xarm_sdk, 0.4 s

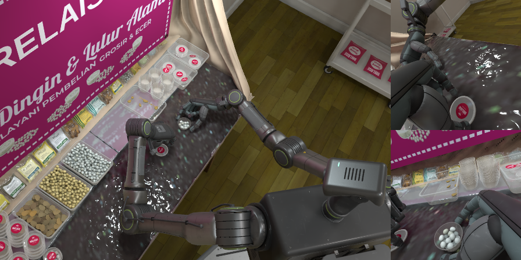R 699 217 770, -45 63 -64, 82 57 -1, 42, tips 18 15 148, 18 97 149, 7 52 88, -12 48 78, -25 47 71. L 586 344 773, 0 0 -100, -34 94 0, 33, tips 18 -20 148, 18 -91 149, 7 -51 88, -12 -48 78, -26 -46 70. Camera -241 645 2327, 48 -25 -84, -22 -96 16
right.set_servo_cartesian([698.6, 217.4, 769.6, -179.2, -50.2, 124.4])
right.set_gripper_position(313)
right.move_thumb(18.1, 14.6, 148.2)
right.move_index(18.0, 96.8, 149.3)
right.move_middle(7.5, 51.9, 88.4)
right.move_ring(-11.8, 48.1, 78.4)
right.move_little(-25.4, 46.5, 71.1)
left.set_servo_cartesian([586.2, 344.0, 772.9, -179.9, 0.2, -160.0])
left.set_gripper_position(248)
left.move_thumb(17.8, -20.1, 148.1)
left.move_index(18.0, -91.1, 149.0)
left.move_middle(7.1, -51.4, 88.0)
left.move_ring(-12.1, -47.7, 78.1)
left.move_little(-25.6, -46.4, 70.4)

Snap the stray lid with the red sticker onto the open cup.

right.set_servo_cartesian([697.5, 218.3, 769.3, -179.2, -50.2, 124.4])
right.set_gripper_position(314)
right.move_thumb(18.2, 14.4, 148.2)
right.move_index(18.1, 97.0, 149.3)
right.move_middle(7.7, 51.5, 88.0)
right.move_ring(-11.9, 48.1, 78.1)
right.move_little(-24.6, 46.0, 71.4)
left.set_servo_cartesian([585.9, 343.7, 771.0, -179.9, 0.2, -160.1])
left.set_gripper_position(254)
left.move_thumb(17.8, -19.9, 148.7)
left.move_index(17.9, -91.4, 149.0)
left.move_middle(6.6, -51.6, 88.0)
left.move_ring(-12.7, -47.9, 78.1)
left.move_little(-25.3, -46.5, 71.2)
